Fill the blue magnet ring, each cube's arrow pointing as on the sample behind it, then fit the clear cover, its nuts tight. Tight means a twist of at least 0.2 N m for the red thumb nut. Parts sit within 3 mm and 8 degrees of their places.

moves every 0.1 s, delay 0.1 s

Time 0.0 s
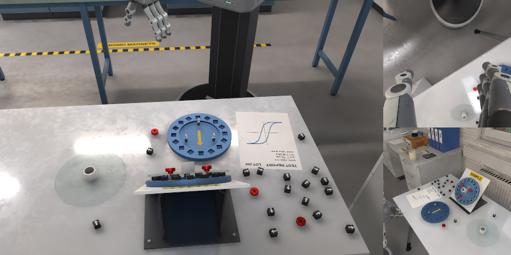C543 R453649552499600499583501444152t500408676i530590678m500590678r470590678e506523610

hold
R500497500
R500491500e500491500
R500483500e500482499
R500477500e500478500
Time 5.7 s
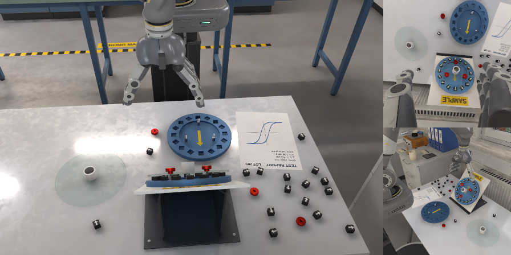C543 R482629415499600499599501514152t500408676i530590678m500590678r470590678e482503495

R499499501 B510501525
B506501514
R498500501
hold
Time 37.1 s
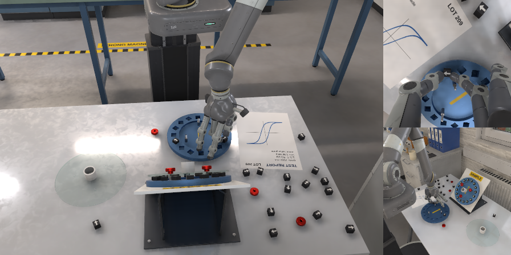C543 R528706458510599496434504425012t500481676i530607671m500516678r470595676e548545473

Rt500498500m500501500r500500501
Rt500497500m500503500
Rt500496500m500503500
Rt500494500i500504497m500507500r500504498
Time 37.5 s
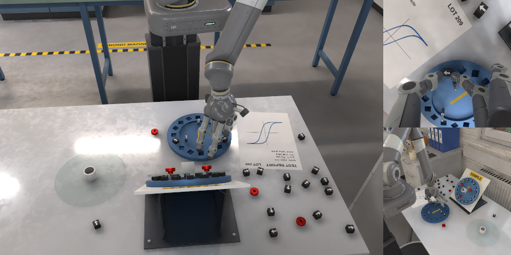C543 R528705458510599496434504425017t500478676i530607671m500519678r470595677e548544473

Ri500508495r500517490
Ri500506495r500521487
Ri500512491r500520487
Ri500511491r500516488
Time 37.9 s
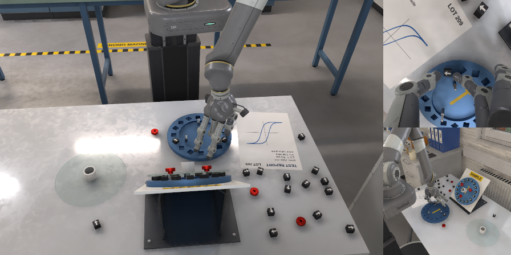C543 R528706458510599496434504425027t500473676i530613667m500523678r470611667e548545473

Ri500510492m500503500
hold
Ri500505496
hold
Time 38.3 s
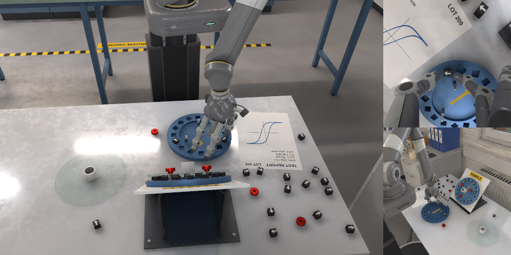C543 R528706458510599496434504425029t500473676i530623659m500525678r470623658e548545473

Rr500501499
R500495499m500501501
R500486499
R503479500500501500500m500499500
R511477501500502501500
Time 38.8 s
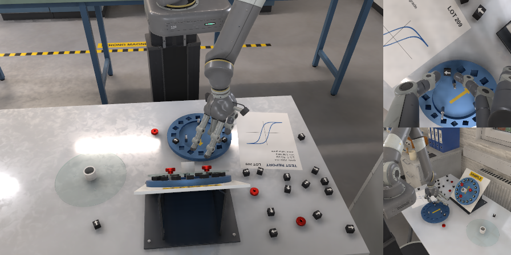C543 R528703457511599496434504425030t500473676i530623658m500526678r470624657e546541474

R524481502501504501500
R537489503501506501500e488482507
R545496503501507502500
R548499504502507502500
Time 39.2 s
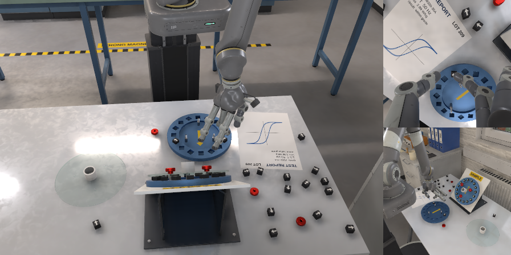C543 R538695458509599496429504430029t500473676i530623658m500525678r470624657e541531478

R549499504502508502500
R549499503501510502500
R549501504501510502500
R550502505502509502500e503516487
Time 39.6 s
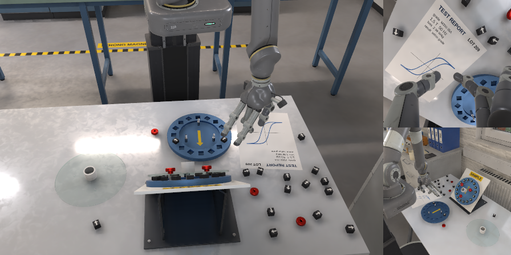C543 R559694459505600497420502440029t500473676i530623658m500525678r470624657e534531472

R549501504502509502500e509516493
R547500503501509502500
R544500504501508502500
R540501504501506501500
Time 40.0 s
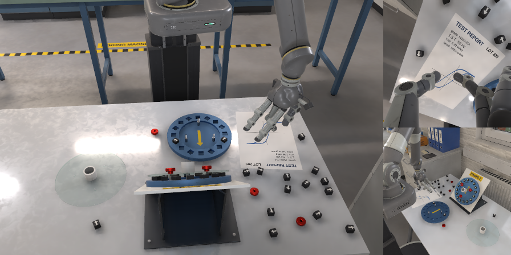C543 R581695461500600498412500452029t500473676i530623658m500525678r470624657e538538469

R535503502501505501500
R532506501500505501500
R527510501500504501500e513520498
R517515501500504500500e509521494
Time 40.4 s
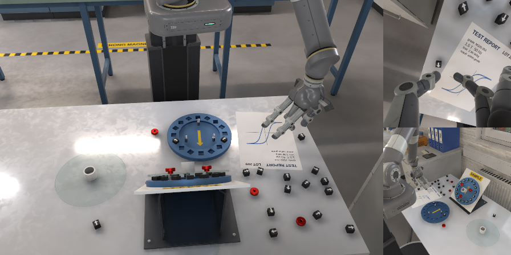C543 R597696462498600500408498460029t500473676i530623658m500525678r470624657e544546469

R509519500500503500500e509519496
R504519501
R501517501
R499514501
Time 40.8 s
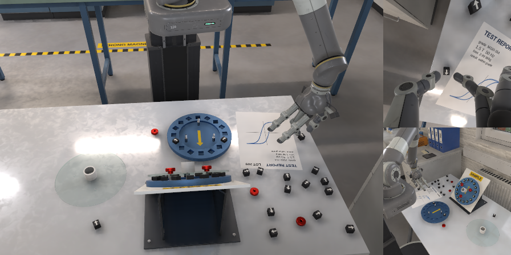C543 R602704463496600500407497464029t500473676i530623658m500525678r470624657e548555467

R499509500
R500504500
hold
hold
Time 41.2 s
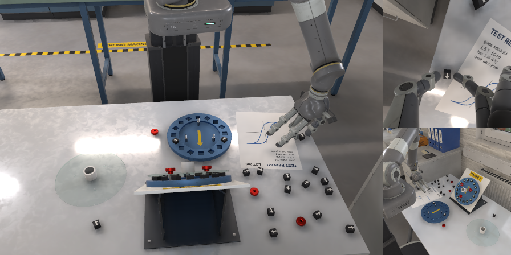C543 R602708463497600500407497464029t500473676i530623658m500525678r470624657e550558467

Rt500504500m500497500
Rt500505500m500495500
R500500500500501500500t500505500
Rt500505500m500495500
Rt500505500m500495500
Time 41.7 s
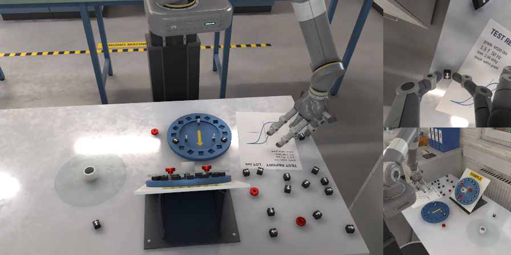C543 R602708463497600500407497464022t500477676i530623658m500521678r470624657e550558467

Rt500505500m500495500
Rt500505500m500495500
Rt500502499i500501499m500497499
Rt500505497i500498501m500491496r500495504
Rt500508496i500494505m500486494r500493506
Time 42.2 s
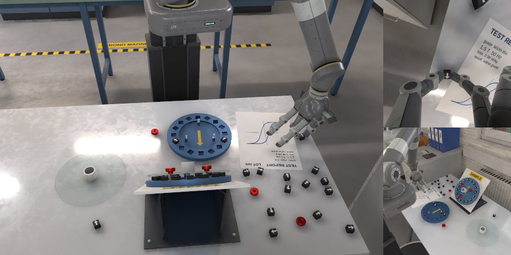C543 R602708463497600500407497465014t500481676i530623658m500518679r470624657e550558467

Rt500509496i500492507m500486494r500493506
Rt500510497i500493505m500486495r500492506
Rt500509497i500494504r500492506
Ri500495503r500492506
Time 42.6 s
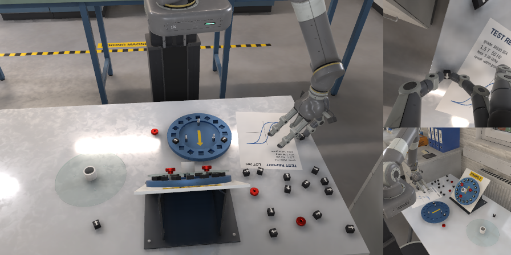C543 R602708463497600500407497465012t500481675i530614666m500517678r470617663e550558467

Ri500493505r500492505
R500499500i500492505m500486494r500492505
R500490500i500494503r500492505
R500480500i500499500r500492505
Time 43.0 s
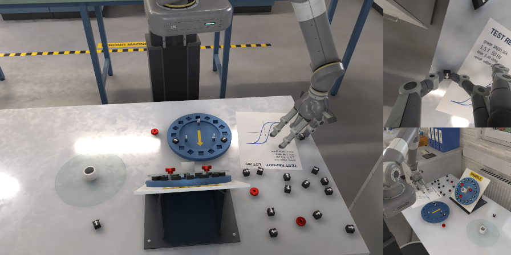C543 R602708463497600500407497465012t500481676i530606671m500517678r470607670e550558467

R499473500500501500500i500499500r500493504
R496471501500502501500i500496502r500496502
R484475501500503501500
R468482502500504501500i500495502r500498500
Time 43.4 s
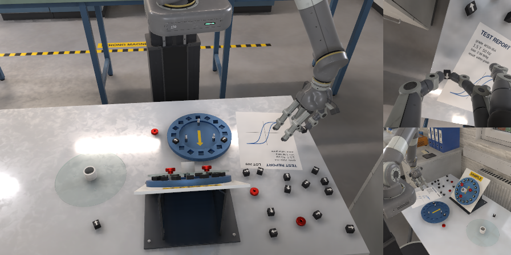C543 R602698463497600500406497466012t500481676i530602673m500517678r470599675e546549468

R457492500499505501500e486476506
R452500499499506502500i500496501r500497501e490481507
R451504501499507502500
R451504502499507502500
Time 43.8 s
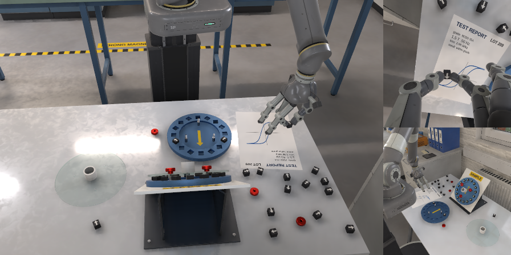C543 R585693463495600499404495473012t500481676i530597675m500517678r470597675e540539470

R452503502499506502500
R453501501499506502500
R455501501499506502500
R457500501498506501500
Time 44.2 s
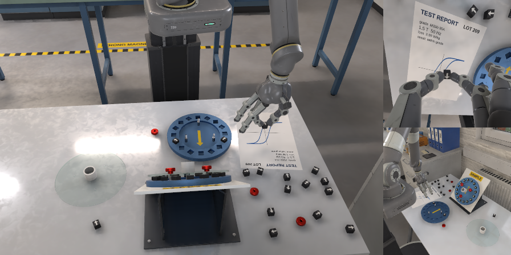C543 R563695464493600498402493483012t500481676i530595676m500517678r470595676e537533473

R459500502498505501500
R462500503499505502500
R464501502499504502500
R468501500499503501500
